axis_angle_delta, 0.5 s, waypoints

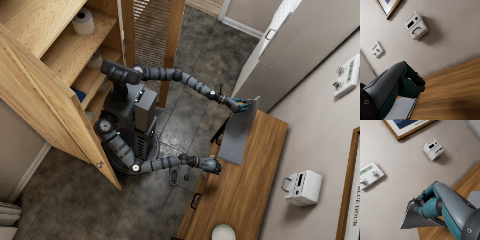R -619 -324 1029, -83 -56 -5, -54 78 31, 3, tips 12 35 125, 20 54 126, 3 53 127, -13 48 122, -28 49 109. L -608 115 923, -70 -8 -71, 67 27 -69, 0, tips 14 -40 124, 21 -49 125, 5 -50 125, -13 -51 122, -27 -53 109. Camera -346 549 2402, 4 -39 -92, -91 -39 13

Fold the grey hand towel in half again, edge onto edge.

right position: 0.6 4.2 -0.4; rotation: -0.77 -0.35 -0.54 10.7; gripper: 0.0; thumb: 0.4 2.0 -0.7; index: -0.1 -1.2 -0.5; middle: 0.1 -0.7 -0.3; ring: 0.1 -0.2 -0.1; little: 0.0 0.0 0.0
left thumb: 0.0 -0.5 -0.1; index: 0.0 -0.1 0.0; middle: -0.1 0.1 0.0; ring: 0.0 0.0 0.0; little: -0.1 -0.1 0.0
